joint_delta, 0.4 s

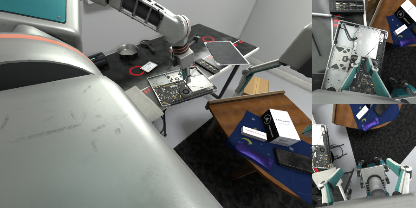R joints 130 4 -95 88 -97 107 -132, 492 47 255, 0 0 -100, 0 -100 0, 144. L joints -36 121 33 114 104 -55 49, 600 382 74, 33 -9 -94, -27 -96 0, 21. Torso joints 184. Camera 160 61 510, 38 50 -78, 80 -61 0

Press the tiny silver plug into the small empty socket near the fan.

R499500499500500499500501 L600462483540570419497519
